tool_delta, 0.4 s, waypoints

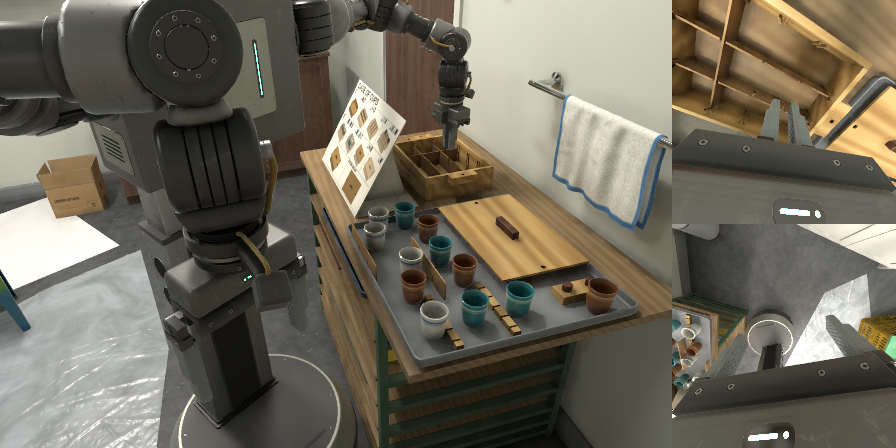R -107 360 347, 0 100 0, -70 0 -72, 110. L 298 589 1354, 0 100 0, 48 0 -88, 13. Base. Camera 718, -3 53 85, 100 7 0

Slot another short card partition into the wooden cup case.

R500500500500500500500 L436636498500500459500
